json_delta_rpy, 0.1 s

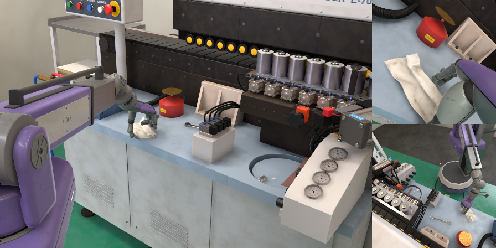R 299 719 56, 5 3 -100, 80 60 6, 81, tips 15 0 122, 24 95 122, 6 96 123, -8 32 78, -18 33 70. Camera 297 -590 669, 11 90 -41, 99 -11 2

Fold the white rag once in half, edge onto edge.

{"arm": {"position": {"x": -1.0, "y": -1.0, "z": -0.5}, "grip": 0.83, "thumb": {"thumb_x": 1.0, "thumb_y": 1.0, "thumb_z": 0.0}}}
